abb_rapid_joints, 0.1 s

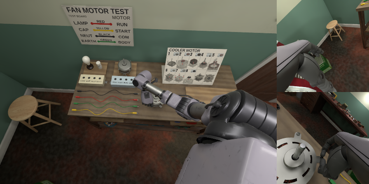R joints 5 19 77 44 -111 -136, 304 -363 76, -1 0 -100, -71 71 0, 0, tips 16 36 108, 22 55 110, 5 44 69, -11 40 61, -27 38 56. L joints -52 49 123 -4 -37 58, 265 414 197, 0 0 -100, -99 -14 0, 96, tips 15 12 123, 26 -105 124, 5 -106 125, -16 -106 122, -40 -102 103. Torso joints 662. Base. Head -57 65. Camera 193 -51 953, 23 -35 -91, -84 -54 0
T_ROB_R: MoveAbsJ [4.6,19.4,77.5,44.4,-110.9,-135.8], vmax, fine, tool0;
T_ROB_R: g_MoveTo 0.0;
T_ROB_R: Set_thumb [15.6,35.8,108.3];
T_ROB_R: Set_index [21.6,55.1,110.0];
T_ROB_R: Set_middle [5.0,44.0,69.3];
T_ROB_R: Set_ring [-11.4,40.0,61.0];
T_ROB_R: Set_little [-27.1,37.6,55.7];
T_ROB_L: MoveAbsJ [-52.3,49.1,122.7,-3.7,-37.2,58.5], vmax, fine, tool0;
T_ROB_L: g_MoveTo 96.0;
T_ROB_L: Set_thumb [15.0,12.0,123.1];
T_ROB_L: Set_index [25.9,-105.5,124.4];
T_ROB_L: Set_middle [5.0,-106.2,125.3];
T_ROB_L: Set_ring [-16.1,-106.3,121.7];
T_ROB_L: Set_little [-39.7,-102.0,103.2];
Set_torso [662.1];
Set_base [0.0,0.0,0.0];
Set_head [-57.0,65.0];

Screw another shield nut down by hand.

T_ROB_R: MoveAbsJ [3.2,21.5,78.6,49.7,-107.4,-128.9], vmax, fine, tool0;
T_ROB_R: Set_thumb [16.6,42.8,105.3];
T_ROB_R: Set_index [21.6,47.7,105.9];
T_ROB_R: Set_middle [5.0,44.0,67.3];
T_ROB_R: Set_ring [-11.4,41.1,58.4];
T_ROB_R: Set_little [-27.1,37.6,54.8];
T_ROB_L: MoveAbsJ [-52.3,49.0,122.8,-3.7,-37.3,58.4], vmax, fine, tool0;
T_ROB_L: Set_thumb [15.0,11.9,123.1];
T_ROB_L: Set_index [25.9,-105.4,124.4];
Set_base [-0.1,-0.1,0.0];
